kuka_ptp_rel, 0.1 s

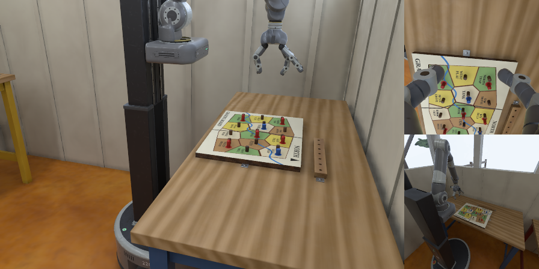R joints -6 20 14 126 -20 40 15, 457 134 215, 1 -1 -100, 100 5 0, 79, tips 0 -52 176, 30 125 157, 0 50 178, -30 124 157. Torso joints 916. Base. Camera 586 -1352 517, -27 88 -39, 96 29 1

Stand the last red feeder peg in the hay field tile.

PTP_REL {A1 -1.82, A2 0.22, A3 0.36, A4 -0.39, A5 -0.11, A6 0.24, A7 2.13}
GRIP(110.8)
SET_thumb({thumb_x 0.0, thumb_y -7.8, thumb_z 0.0})
SET_middle({middle_x 0.0, middle_y 8.4, middle_z -0.5})
